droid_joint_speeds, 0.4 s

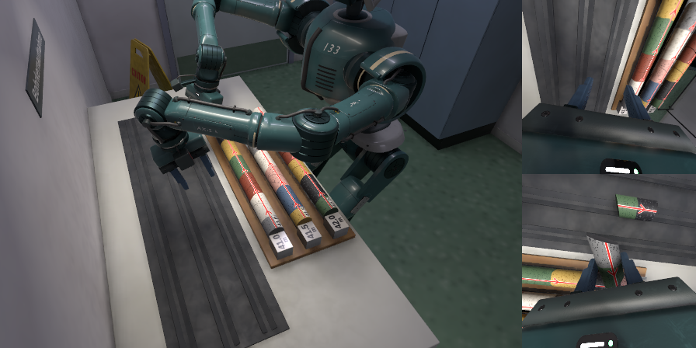R joints 108 25 -106 106 -92 75 60, 467 -59 104, 26 0 -96, 34 -94 9, 41. L joints 98 26 -90 60 103 -109 -54, 539 199 151, -26 1 -96, -96 0 26, 56. Torso joints 307. Base. Camera 626 800 732, -27 -66 -70, -92 39 -1

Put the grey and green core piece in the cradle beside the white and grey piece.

[0.11, -0.07, 0.02, 0.49, 0.01, 0.03, -1.19, 0.71, 0.00, 0.00, 0.00, 0.00, 0.00, 0.00, 0.00, 0.49, -0.001, 0.000, 0.000, 0.000]
